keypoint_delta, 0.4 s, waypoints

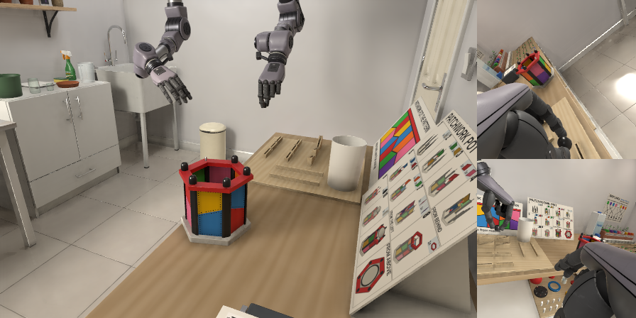R -198 244 1121, 46 89 -1, 43 -24 -87, 96, tips 15 -12 123, 26 105 124, 5 106 125, -16 106 122, -40 102 103. L 98 241 1065, 1 100 0, 39 -1 92, 4, tips 15 -32 124, 21 -57 126, 5 -45 63, -12 -42 56, -28 -40 51. Base. Camera 426, 1 39 92, 100 -2 0

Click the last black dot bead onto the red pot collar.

R499499498t500500500i500500500m500500500r500500500 L499500498499499497502499505t502492498i499507498m500500500r500500500l500500500 B586500499
